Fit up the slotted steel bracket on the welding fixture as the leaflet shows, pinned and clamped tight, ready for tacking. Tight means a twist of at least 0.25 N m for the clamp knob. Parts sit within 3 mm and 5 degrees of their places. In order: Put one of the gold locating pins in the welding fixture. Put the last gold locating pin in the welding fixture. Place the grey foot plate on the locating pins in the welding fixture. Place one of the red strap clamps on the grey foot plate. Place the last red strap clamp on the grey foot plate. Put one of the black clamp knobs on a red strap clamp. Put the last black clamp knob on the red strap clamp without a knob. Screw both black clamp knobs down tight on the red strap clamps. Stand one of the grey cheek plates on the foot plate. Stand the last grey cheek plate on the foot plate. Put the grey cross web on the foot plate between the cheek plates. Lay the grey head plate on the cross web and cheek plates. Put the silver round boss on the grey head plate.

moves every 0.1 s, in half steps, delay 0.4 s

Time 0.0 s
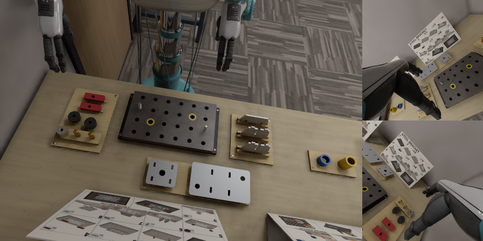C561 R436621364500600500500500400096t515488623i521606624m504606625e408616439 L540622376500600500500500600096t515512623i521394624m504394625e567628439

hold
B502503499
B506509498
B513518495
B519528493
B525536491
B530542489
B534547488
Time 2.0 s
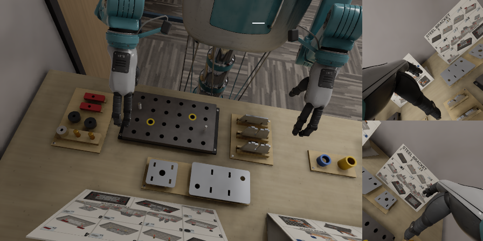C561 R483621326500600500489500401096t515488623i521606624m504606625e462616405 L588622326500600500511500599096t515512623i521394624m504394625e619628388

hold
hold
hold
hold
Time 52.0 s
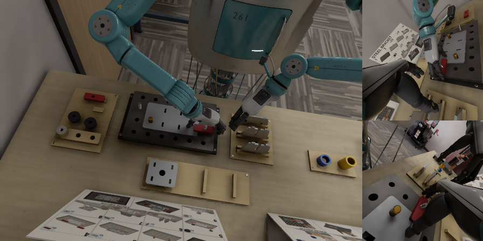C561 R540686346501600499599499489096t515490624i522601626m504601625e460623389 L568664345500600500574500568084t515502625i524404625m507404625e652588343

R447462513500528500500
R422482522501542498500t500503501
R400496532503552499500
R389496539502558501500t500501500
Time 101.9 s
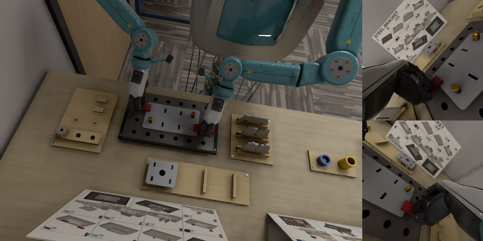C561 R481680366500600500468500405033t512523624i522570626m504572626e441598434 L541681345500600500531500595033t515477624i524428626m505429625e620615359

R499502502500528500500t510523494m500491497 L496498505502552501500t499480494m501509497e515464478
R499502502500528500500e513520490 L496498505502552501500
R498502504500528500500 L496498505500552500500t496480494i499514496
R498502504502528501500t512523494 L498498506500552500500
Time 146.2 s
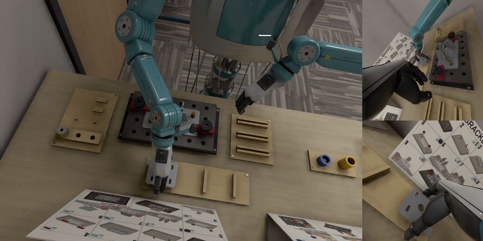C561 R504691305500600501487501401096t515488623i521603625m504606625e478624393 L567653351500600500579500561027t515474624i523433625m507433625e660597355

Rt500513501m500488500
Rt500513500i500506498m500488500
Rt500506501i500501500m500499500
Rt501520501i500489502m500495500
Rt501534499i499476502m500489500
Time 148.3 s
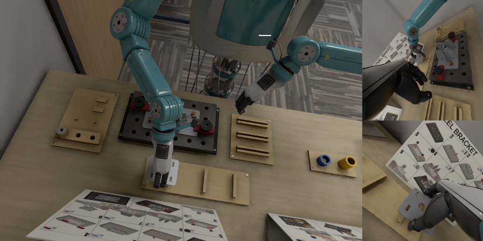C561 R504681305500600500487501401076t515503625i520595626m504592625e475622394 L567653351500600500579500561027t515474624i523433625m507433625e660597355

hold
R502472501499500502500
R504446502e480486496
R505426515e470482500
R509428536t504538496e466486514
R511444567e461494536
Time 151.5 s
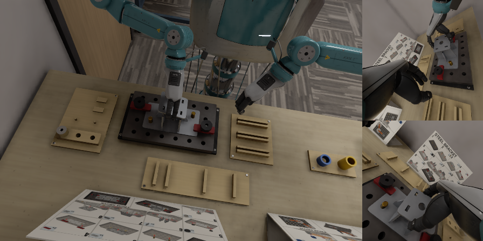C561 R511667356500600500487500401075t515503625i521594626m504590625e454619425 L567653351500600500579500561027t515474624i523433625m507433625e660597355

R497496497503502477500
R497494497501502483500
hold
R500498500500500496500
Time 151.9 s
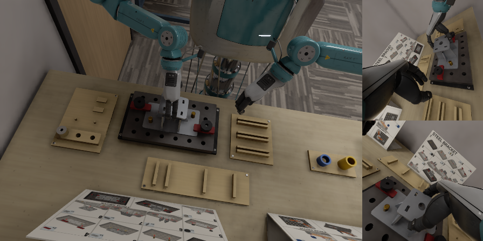C561 R511667356512599501486503401074t515503625i521595626m504590625e452616426 L567653351500600500579500561027t515474624i523433625m507433625e660597355

hold
hold
hold
hold
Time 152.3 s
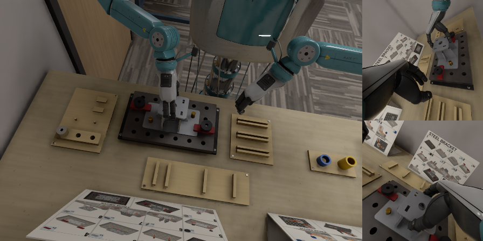C561 R511667355523597502486505401074t515503625i520595626m504590625e449613428 L567653351500600500579500561027t515474624i523433625m507433625e660597355

hold
R499508502500500494500
R499514502500500489500
R499510502499500491500
R499502502
R499504502
R500508500
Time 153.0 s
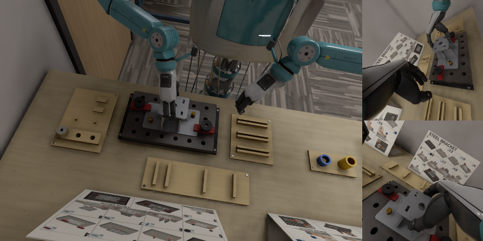C561 R511667356525597502486505401074t515503625i520595626m504590625e449612429 L567653351500600500579500561027t515474624i523433625m507433625e660597355

R500510500
R500510500
hold
hold
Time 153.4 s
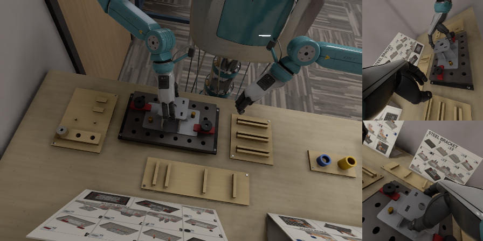C561 R511669356529596502486506401074t515503625i520595626m504590625e448612430 L567653351500600500579500561027t515474624i523433625m507433625e660597355

hold
hold
hold
R500502500t501519500i500487501m500496500
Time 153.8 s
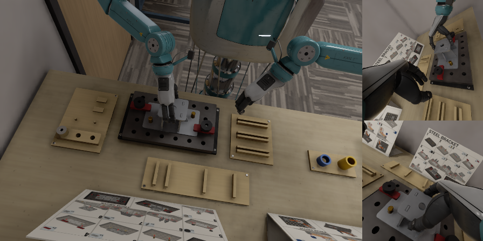C561 R511671356529596502486506401074t515503625i520595626m504589625e449612431 L567653351500600500579500561027t515474624i523433625m507433625e660597355

Rt500499500i500499500m500499500
Ri500501500m500501500
Rt500499500i500501500m500501500
Rt500499500i500502501m500502500
Rt500499500m500503500
Rt500492500i500506499m500513500
Rt500489499i500506498m500515500
Ri501507498
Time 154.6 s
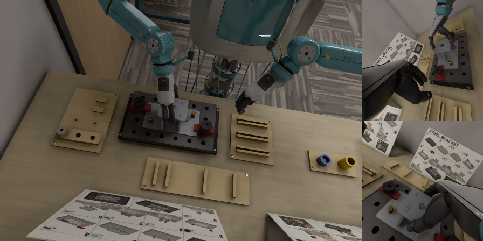C561 R511671356529596502486506401079t515500625i520597626m504591625e449613431 L567653351500600500579500561027t515474624i523433625m507433625e660597355

Rt500496499i501504499m500504500
Ri500501500
Rt500499500
hold
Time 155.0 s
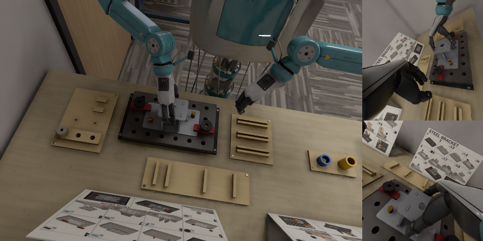C561 R511672356529596502486506401096t515491624i521604625m504605626e449613431 L567653351500600500579500561027t515474624i523433625m507433625e660597355

hold
R496486498
R490460498
R463454491501502503500
R421474483501506509500
R393496476502510512500
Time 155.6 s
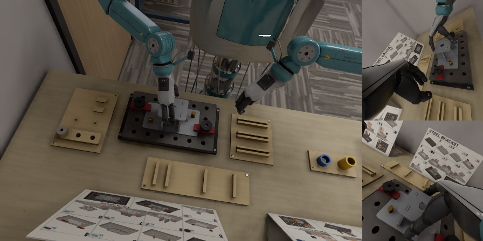C561 R511672356529596502486506401096t515488623i521606624m504607626e449613431 L567653351500600500579500561027t515474624i523433625m507433625e660597355

R384506472504512512500
R380506470503512514500
R376506471501510513500
R376506471501510513500
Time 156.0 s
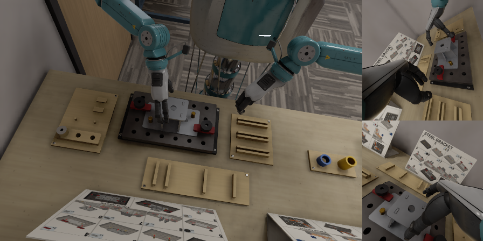C561 R503665354526597501484506401096t515488623i521606624m504607626e444605430 L567653351500600500579500561027t515474624i523433625m507433625e660597355

R381506473501512513500
R385506474500512515500e492476494
R383504474498510514500e495484491
R381510475499512513500
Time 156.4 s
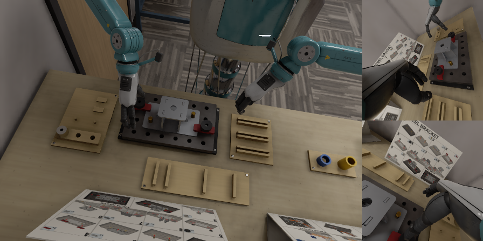C561 R478666348517599501476506403096t515488623i521606624m504607626e439595431 L567653351500600500579500561027t515474624i523433625m507433625e660597355

R382520477499512513500
R385536479500512511500
R388550482500510506500
R406554487498508504500
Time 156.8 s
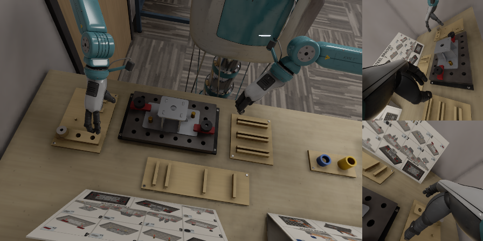C561 R452667343507600501468503405096t515488623i521606624m504607626e438590430 L567653351500600500579500561027t515474624i523433625m507433625e660597355

R433546494498506504500
R462532497499504502500
R483516499
R496508500
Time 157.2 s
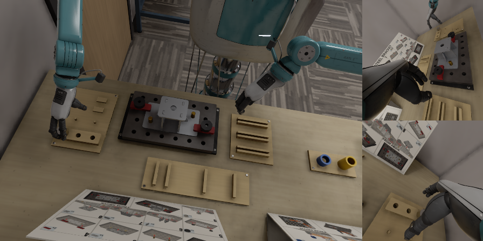C561 R428674338501600501460501408096t515488623i521606624m504607626e439595426 L567653351500600500579500561027t515474624i523433625m507433625e660597355

R500502500
hold
hold
hold
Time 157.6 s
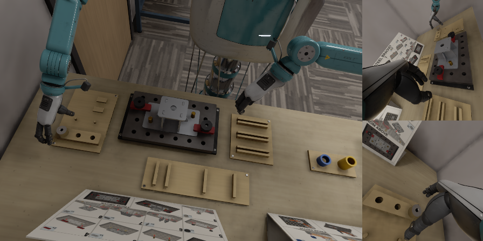C561 R418681338501600500457500410096t515488623i521606624m504607626e442600422 L567653351500600500579500561027t515474624i523433625m507433625e660597355

hold
R500516500502502501500t500507501i500491501m500494499
R497530501t500512501i500485501m500489499
R500536500t500513501i500486501m500488500
R500530500t500510501i500488500m500487501
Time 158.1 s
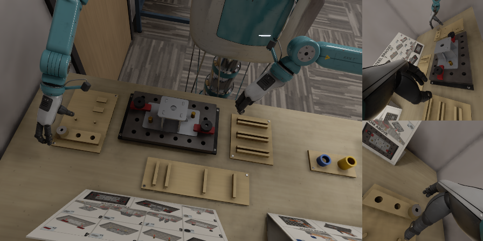C561 R418681338500600500457500410096t515488623i521606624m504607626e442600422 L567653351500600500579500561027t515474624i523433625m507433625e660597355

R500518500i500489500m500487500
Ri500496500m500488500
Rt500502498i500496500m500495500
Rt500507499m500496500
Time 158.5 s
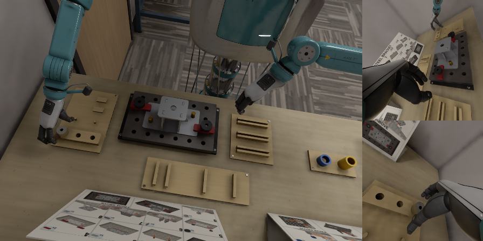C561 R418687338500600501457501410078t515500624i521590626m504595625e444603421 L567653351500600500579500561027t515474624i523433625m507433625e660597355

Rt500509500
Rt501508500i500493499m500495499
Rt500501500i500499500m500499500
Rt500504499i501496500m500495500
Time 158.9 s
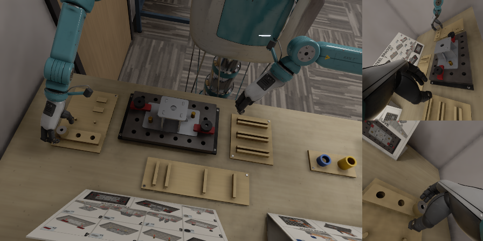C561 R418688338500600501456501410062t515505625i521582626m504582625e445604420 L567653351500600500579500561027t515474624i523433625m507433625e660597355

Rt500509500i501492501m500491501
Rt500511500i500488500m500488500
Rt500511500i500487500m500488500
Rt500511500i500493500m500494500
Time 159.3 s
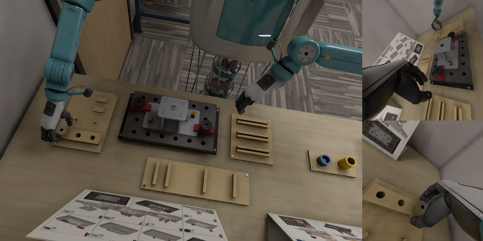C561 R418688338500600501456501410051t515513625i521578625m504579625e445604420 L567653351500600500579500561027t515474624i523433625m507433625e660597355

Rt500501500i500498500
Rt500508498i499494498m500498499
Rt501515495i499489496m500495497
Rt501519494i499487495m501494497
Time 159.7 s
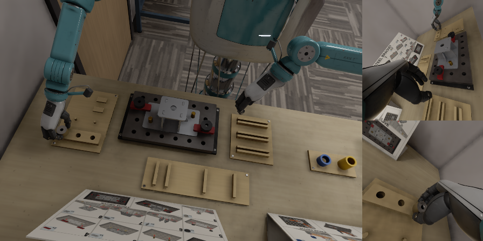C561 R418688338500600501456501410027t515524625i521566626m504566626e445604420 L567653351500600500579500561027t515474624i523433625m507433625e660597355

hold
Rt501519495i499486496m500492498
hold
R500490500
R500472500
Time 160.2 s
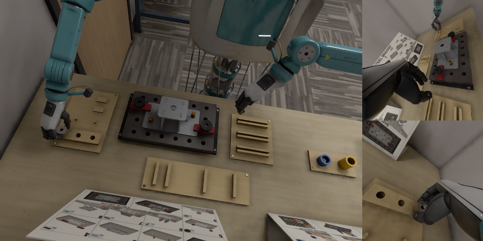C561 R418688338500600501456501410025t515525624i521565625m504565625e445604420 L567653351500600500579500561027t515474624i523433625m507433625e660597355

R499456502
R499448502
R500458500
R500476500
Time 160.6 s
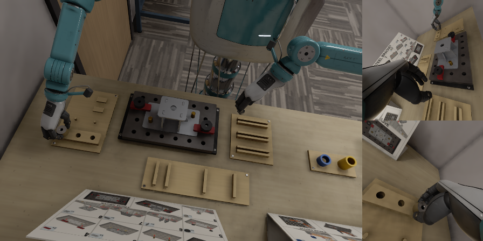C561 R418688337500600501457501410024t515525624i521564625m503565626e445604420 L567653351500600500579500561027t515474624i523433625m507433625e660597355

hold
R502498501
hold
R499498502
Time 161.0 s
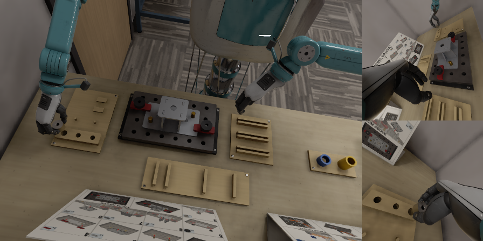C561 R418679338500600501456501410024t515525624i521564625m503565626e441599423 L567653351500600500579500561027t515474624i523433625m507433625e660597355

hold
hold
hold
R503474499
R510448502
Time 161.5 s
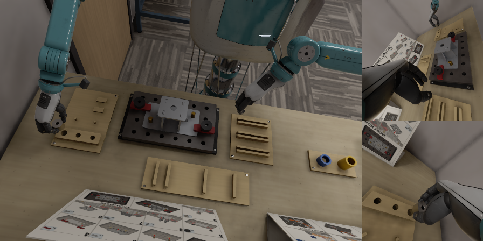C561 R418678338500600501456501410024t515525624i521564625m503565626e441598423 L567653351500600500579500561027t515474624i523433625m507433625e660597355

R529428503
R555426508
R583440513
R605462519500500500500
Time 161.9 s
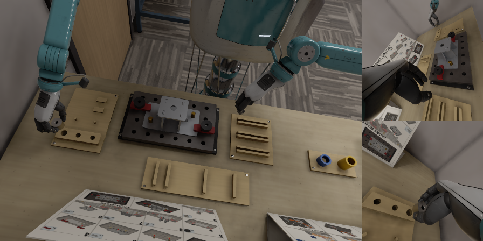C561 R418674338500600501456501410024t515525624i521564625m503565626e440597424 L567653351500600500579500561027t515474624i523433625m507433625e660597355

R614482523
R616494524
R616502524e504516495
R614504523e508528492
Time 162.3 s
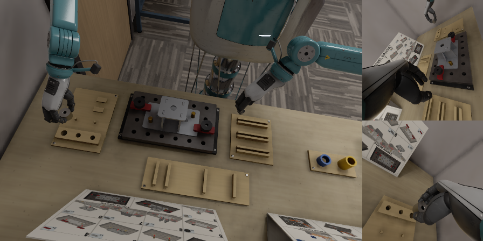C561 R431661340500600501456500410024t515525624i521564625m503565626e437587429 L567653351500600500579500561027t515474624i523433625m507433625e660597355

R615500521
R615500521
R616500524
R616502524
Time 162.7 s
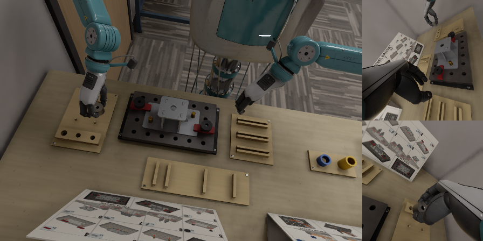C561 R455660345499600500456500410024t515525624i521564625m503565626e437587431 L567653351500600500579500561027t515474624i523433625m507433625e660597355

R616502524
R616500524
R611496520
R602496516500498500500
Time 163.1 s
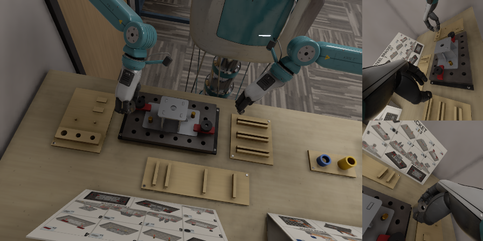C561 R479660350500600500456500410024t515525624i521564625m503565626e441599427 L567653351500600500579500561027t515474624i523433625m507433625e660597355

R573506511e550546473
R543516507e529524488
R517516505e512512496
R507510503e504506500
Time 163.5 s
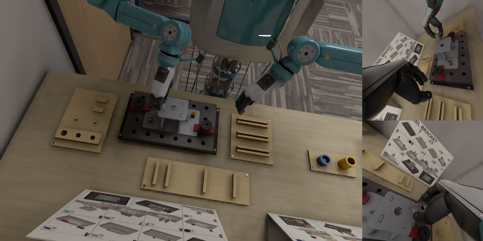C561 R502660354500600500456500410024t515525624i521564625m503565626e453616421 L567653351500600500579500561027t515474624i523433625m507433625e660597355

R502502501
hold
hold
hold
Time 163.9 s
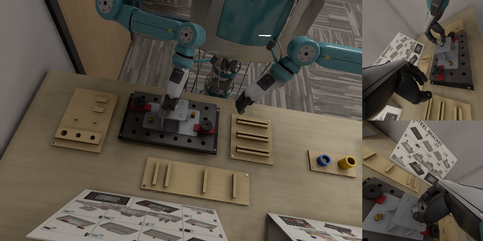C561 R511663355499600500457500410024t515525624i521564625m503565626e460623418 L567653351500600500579500561027t515474624i523433625m507433625e660597355

hold
R502500496501500503500
R502500494
R502500496501500503500t500520495i500487496m501492497
hold
R498504499
